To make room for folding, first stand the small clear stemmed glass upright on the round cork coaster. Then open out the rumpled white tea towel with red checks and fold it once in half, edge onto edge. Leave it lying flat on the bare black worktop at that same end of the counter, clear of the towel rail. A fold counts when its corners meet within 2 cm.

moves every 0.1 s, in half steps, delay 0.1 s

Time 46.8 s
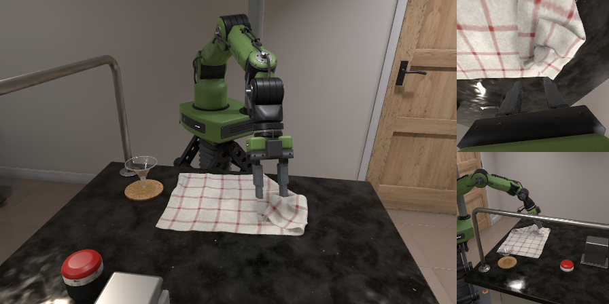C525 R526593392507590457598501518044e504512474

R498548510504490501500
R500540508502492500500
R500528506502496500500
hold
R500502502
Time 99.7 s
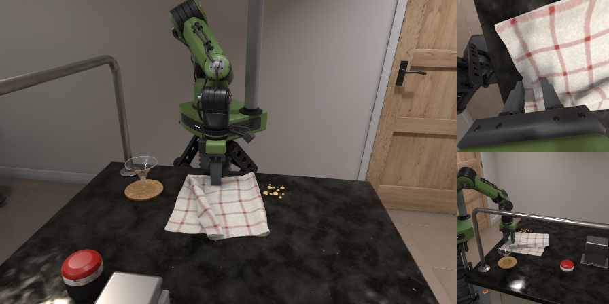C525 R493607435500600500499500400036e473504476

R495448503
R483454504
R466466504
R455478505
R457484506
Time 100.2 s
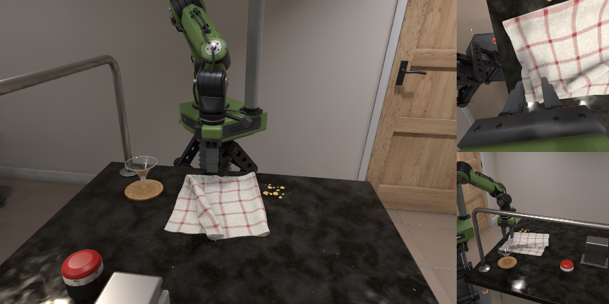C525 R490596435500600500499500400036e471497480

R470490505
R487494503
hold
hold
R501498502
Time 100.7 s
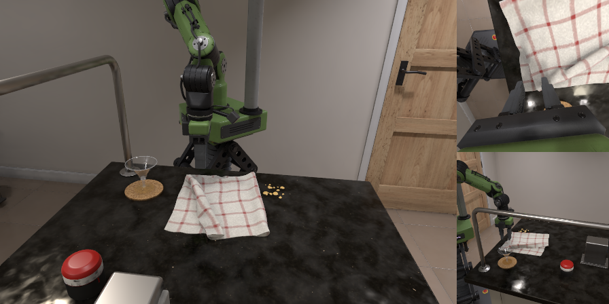C525 R483594436500600500499500400036e468495482

hold
hold
R501498502
hold
R501498502
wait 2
R502516499
R503536495
R503540495
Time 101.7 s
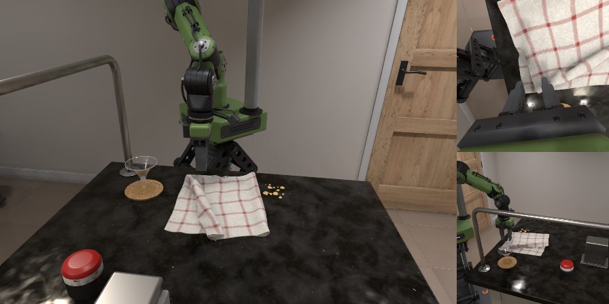C525 R484597435500600500499500400036e468496481

R502534499
R502530500
R501526502
R501514502
hold
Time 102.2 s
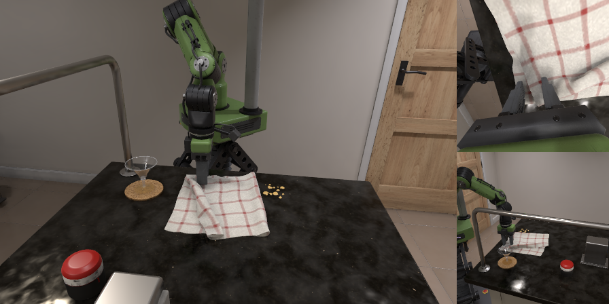C525 R484607434500600500499500400036e469503477

hold
R499496504500500500464
hold
R500498502
hold
hold
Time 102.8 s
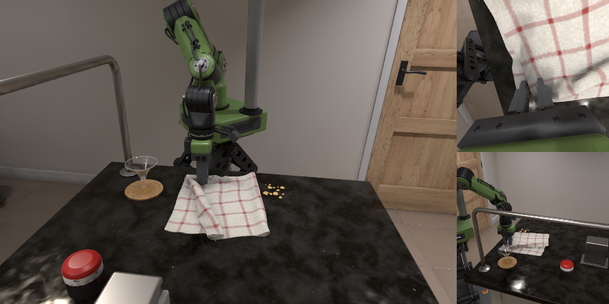C525 R484607434500600500499500400013e468503477

hold
hold
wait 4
R507484504
R513472505
R519462507
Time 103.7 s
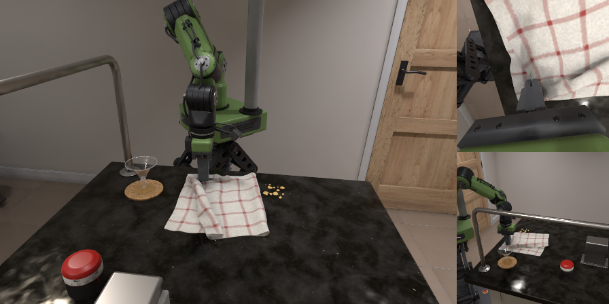C525 R485605434500600500499500400002e469503477

R523460508
R531458508
R539460510
R545460509
R545462509
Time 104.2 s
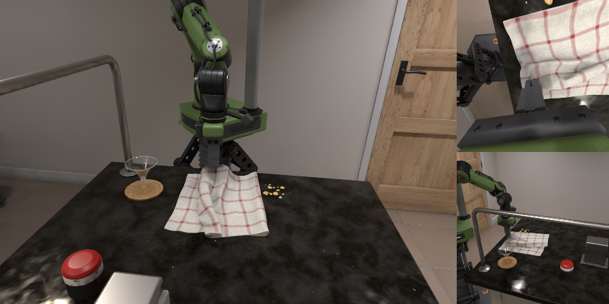C525 R493595436500600500499500400002e473497480

R539466508
R532472506
R519482505
hold
hold
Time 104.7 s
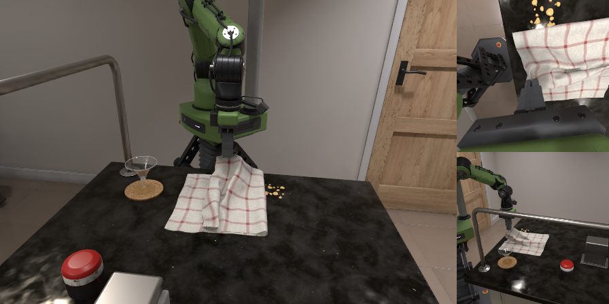C525 R501588437500600500499500400002e478493483

hold
hold
R498512508
R495526511
R499534510
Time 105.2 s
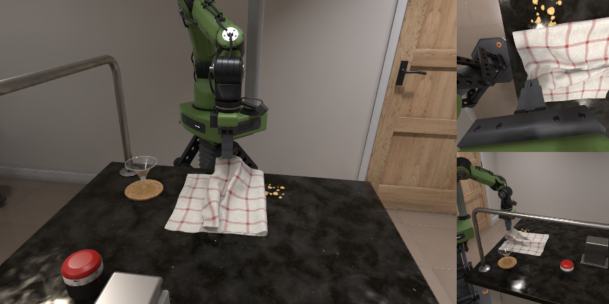C525 R501590437500600500499500400002e478493482

R508534510
R518530511
R524528512
R524528510
R522528510
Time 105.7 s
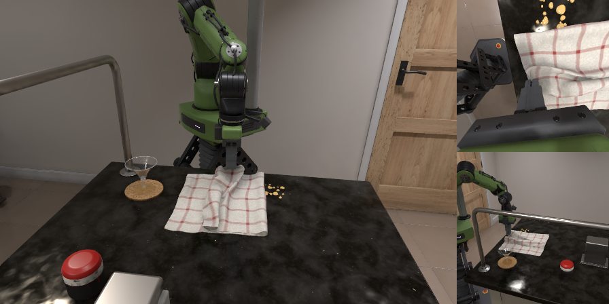C525 R504600439500600500499500400002e479498479

R517526506
R513522507
R505512505
R501502504
hold
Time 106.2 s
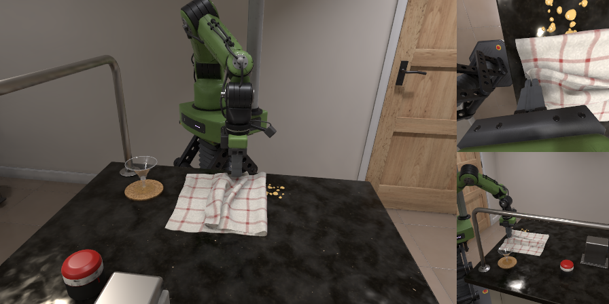C525 R508605440500600500499500400002e481502476

hold
R501498502500500500526
hold
hold
hold
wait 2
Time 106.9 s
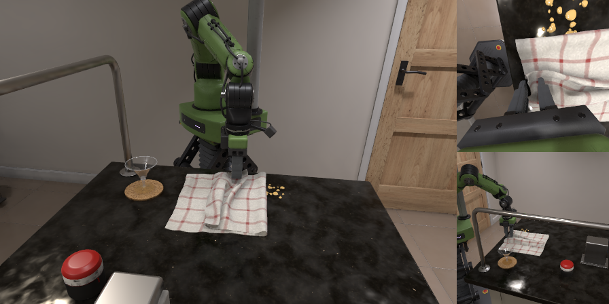C525 R508606440500600500499500400028e481502476

R500488502
R500476502
R495462503
R486454505
R474460506498500500506
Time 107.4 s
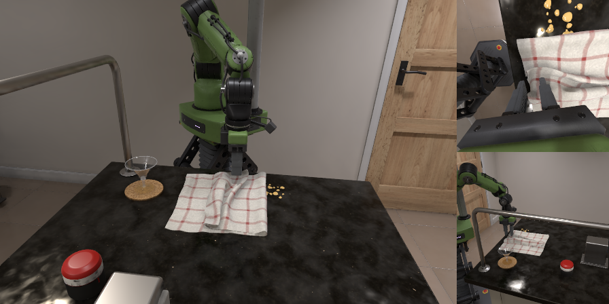C525 R507601440500600500499500400028e480499478

R459478506
R453490507500500500508
R457496506
R470496503
R487498503
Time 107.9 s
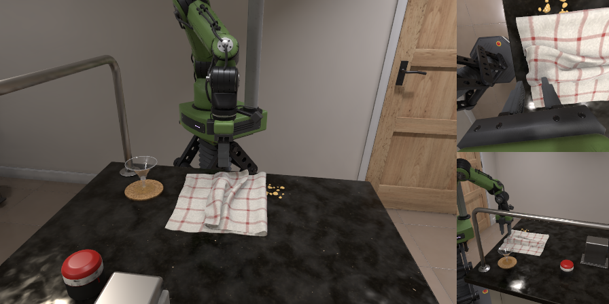C525 R497596441500600500499500400036e474494482

hold
hold
hold
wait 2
R500512506498500501500
R502526509494500500497
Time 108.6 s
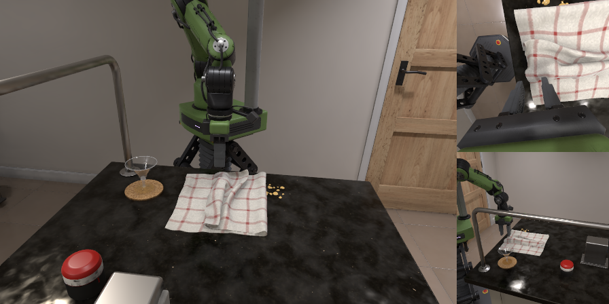C525 R496596441500600499499499400036e473494482

R501536511492500500500
R502538509
R500532506496500499500
R501522504
R499510504
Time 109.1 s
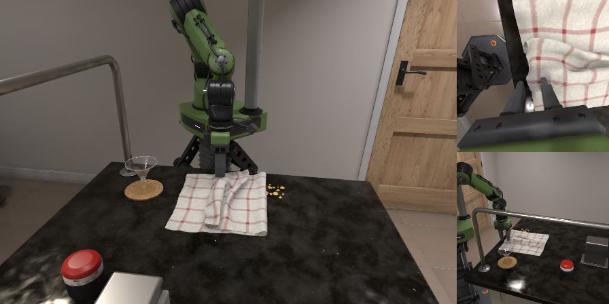C525 R496606443500600495499495400033e473498479

hold
hold
R501498502500500500467
hold
hold
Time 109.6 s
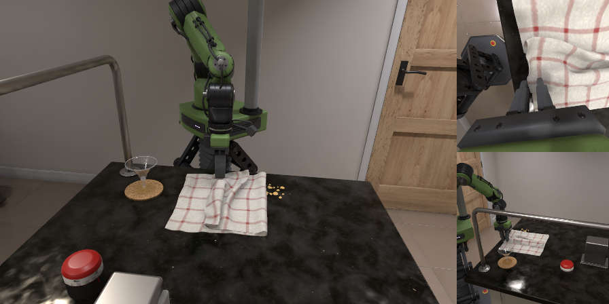C525 R496607443500600495499495400012e472499479

hold
hold
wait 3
R499484504500500500510
R499472504502500500536
R501466504506500501500
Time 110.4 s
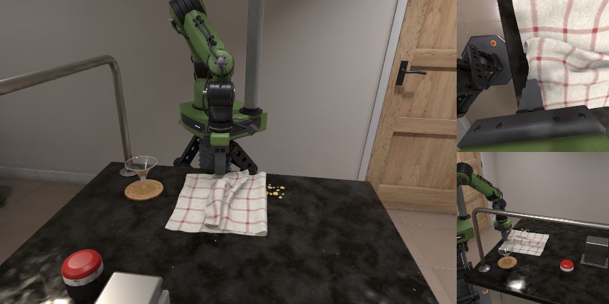C525 R496605443500600495499495400000e472499479

R500470506508500500500
R501480504506500500500
hold
hold
hold
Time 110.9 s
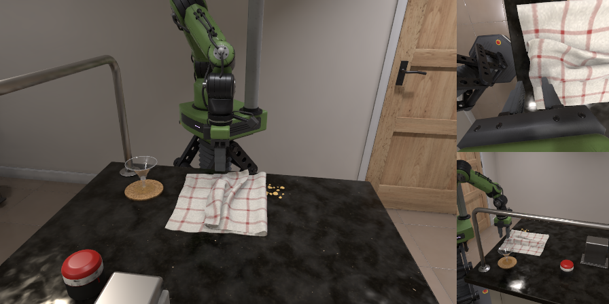C525 R496600443500600500499500400036e473496481

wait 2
R514498501
R529500499500500500497
R540502496
R543504494
R532510498
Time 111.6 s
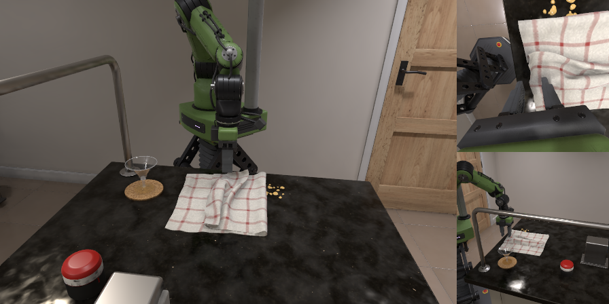C525 R502601442500600500499500400034e476497479

R518516501
R508520502
R501518502
R501510502
hold
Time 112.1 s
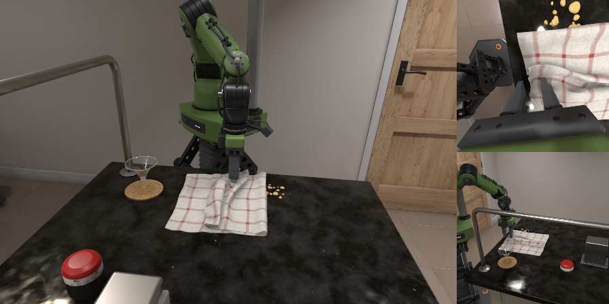C525 R506606442500600500499500400033e480501476

hold
R499498504500500500467
hold
hold
hold
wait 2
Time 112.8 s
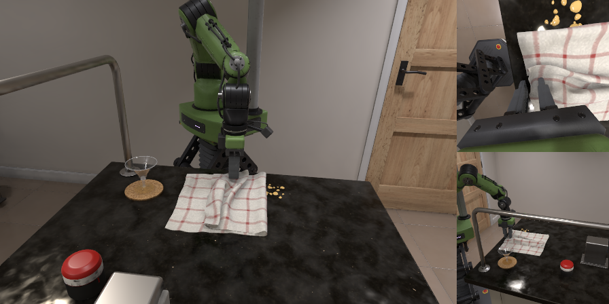C525 R506606442500600500499500400016e480502476

hold
hold
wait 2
R500486508
R500476516
R501480527
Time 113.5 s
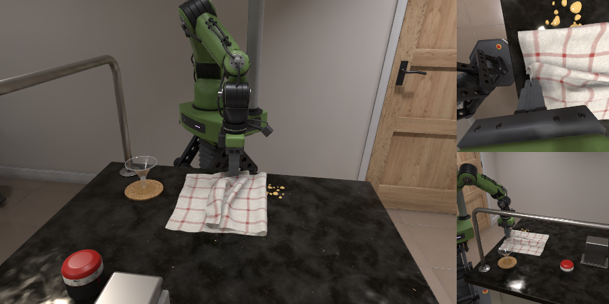C525 R506605443500600500499500400002e479501477

R502494533
R501508527
R501514521
R501510511
R500502506
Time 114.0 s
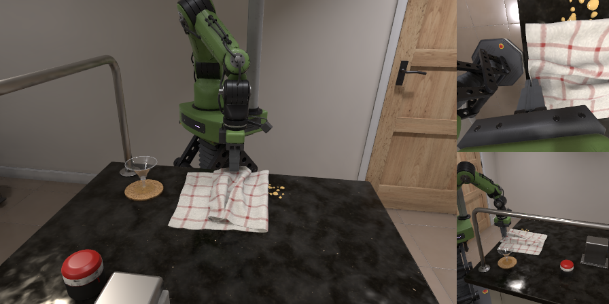C525 R506606449500600500499500400002e478498478

hold
hold
R500498502498500500524
hold
hold
hold
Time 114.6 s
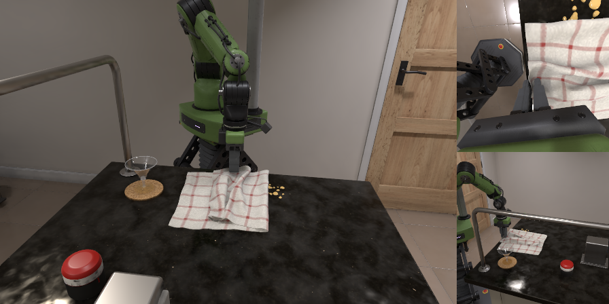C525 R506606449500600499499499400017e478499478

hold
hold
R501494502
R501478502
R500460502500498500500
R497460503500488500500
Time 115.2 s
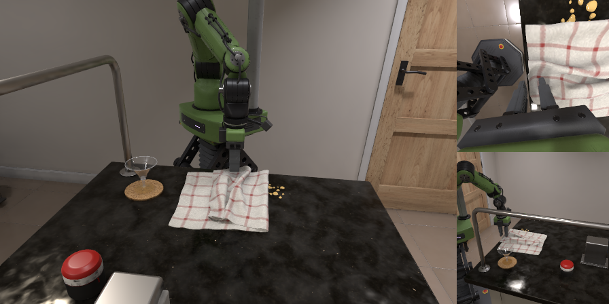C525 R506603449500600499499499400026e478497479

R493472504500476500503
R491486504502468500500
R491492504500464500500
R491496504500464500500
R488496505500466502500
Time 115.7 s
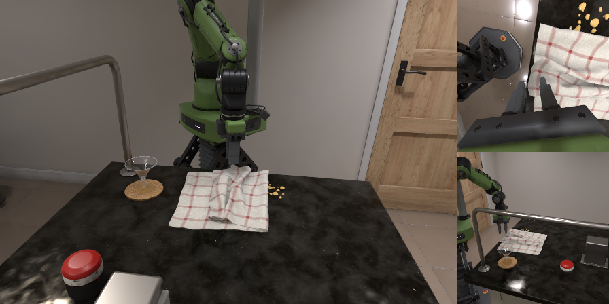C525 R504598449500600500525500403029e478493483

R490496506500464500500
R491498504500464500503
R489498503500466500500
R491496504500466500500
R491496504500464500500
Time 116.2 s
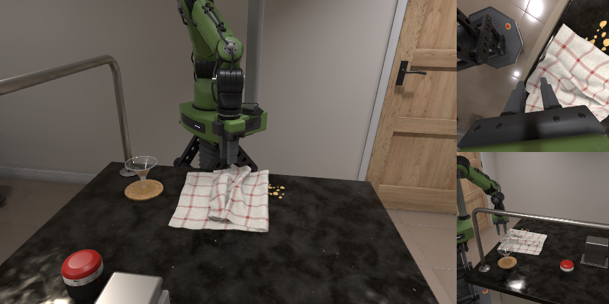C525 R501598450500600500555500416032e477492484

R490498506500464500500
R490498506500466500500
R491496504500466500503
R491496504500464500500
R491496504500464500505
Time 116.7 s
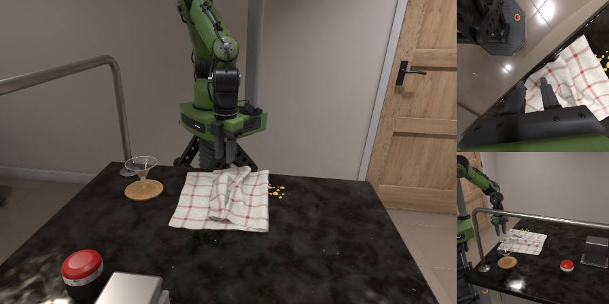C525 R499598450500600500579500439032e476491485

R491496504500466500500
R490498506500466500500
R490498506500464502500
R491496504500464502500
R491496504500466500500
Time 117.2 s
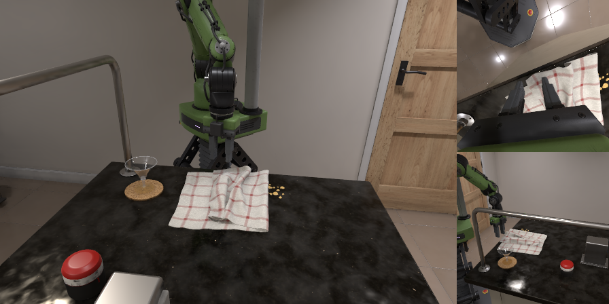C525 R496598451500600500595500468037e476489486

R491496504500466500503
R491496504500466500500
R490498506500468500500
R493498504500480500500
hold
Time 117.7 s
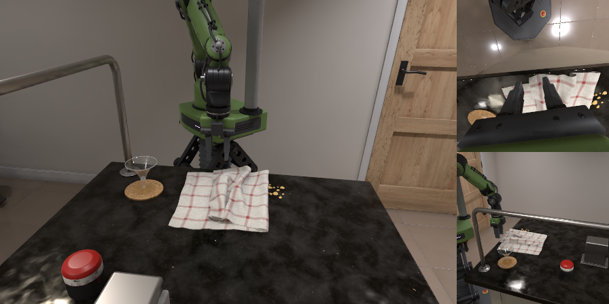C525 R494598451500600500600500498040e476489487

hold
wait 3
R501512504500500498500
R499526504499500498497
R500534502499500496500
R500534502
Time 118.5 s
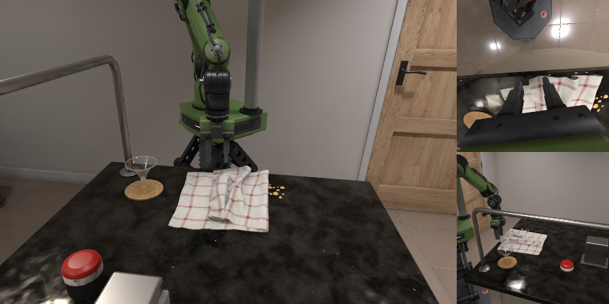C525 R494601451501600500600499499040e475490485

R498530501
R499522504e491520485
R501510504
hold
hold
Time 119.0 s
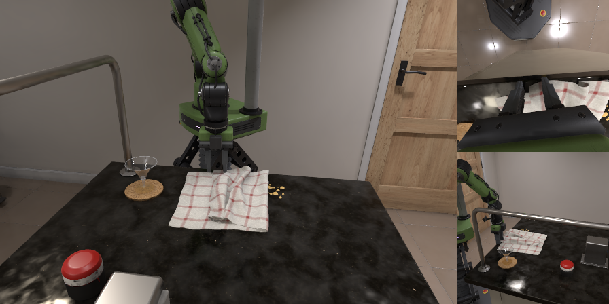C525 R493608451502600500600498499037e473495481

R500500502500500500463
hold
hold
hold
hold
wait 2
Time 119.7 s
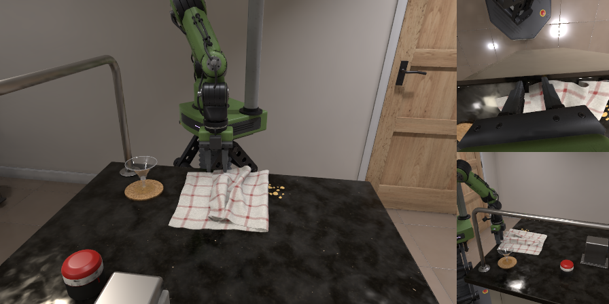C525 R493608451503600500600497499037e473495481

hold
hold
hold
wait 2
R497484503500500502500
R493466504
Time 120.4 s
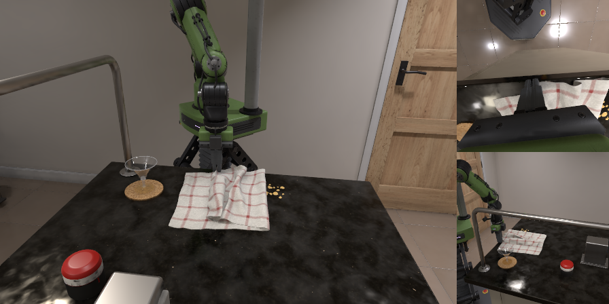C525 R493608451503600500600497499002e473495481

R483456502501500504500
R473456501
R461464500
R451476498
R450496495
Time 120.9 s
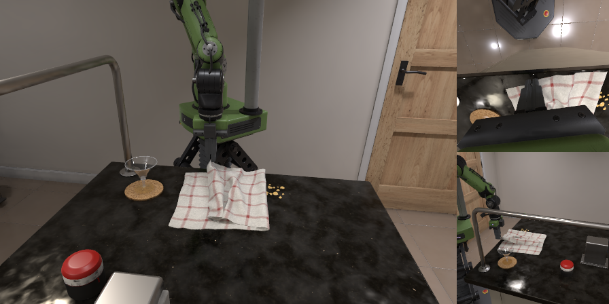C525 R488598451500600500600500499002e471489487

R456514493
R469526492
R478528490
R485528492
R491524494
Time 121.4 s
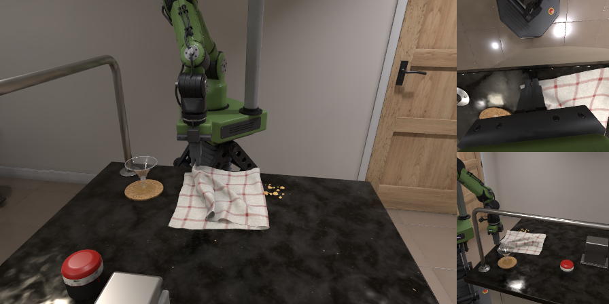C525 R477602448500600500600500499002e466492486

R497514497
hold
hold
hold
R501496502500500502519
